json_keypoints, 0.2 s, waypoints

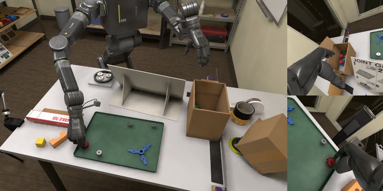R 615 -506 40, 1 0 -100, 94 -34 1, 2, tips 15 34 124, 16 57 126, 6 44 69, -10 41 61, -21 40 55. L 622 83 351, 0 0 -100, -100 0 0, 96, tips 15 12 123, 21 -106 124, 4 -106 125, -13 -107 122, -28 -104 102. Base. Camera 1244 -533 871, -64 36 -67, 47 88 2
{"right": {"points": [613.7, -506.4, 159.6, 604.3, -502.5, 39.6, 624.9, -510.0, 39.7], "thumb": [14.9, 33.7, 124.2], "index": [16.4, 57.4, 125.7], "middle": [6.4, 43.8, 69.0], "ring": [-9.6, 40.5, 60.8], "little": [-20.7, 39.8, 54.7]}, "left": {"points": [621.9, 83.1, 470.9, 563.6, 83.0, 351.0, 679.6, 83.1, 350.7], "thumb": [15.0, 12.0, 123.1], "index": [21.1, -105.7, 124.2], "middle": [4.0, -106.2, 125.3], "ring": [-12.5, -106.9, 121.5], "little": [-28.1, -104.4, 102.2]}, "base": [0.0, 0.0, 0.000]}

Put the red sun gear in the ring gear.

{"right": {"points": [602.3, -500.8, 193.4, 593.3, -497.8, 73.3, 612.6, -503.0, 73.4], "thumb": [16.8, 44.7, 121.2], "index": [18.0, 46.0, 121.8], "middle": [6.4, 43.8, 67.0], "ring": [-9.7, 40.5, 58.7], "little": [-20.7, 39.5, 53.4]}, "left": {"points": [621.8, 83.2, 470.9, 563.6, 83.0, 351.0, 679.6, 83.1, 350.8]}}
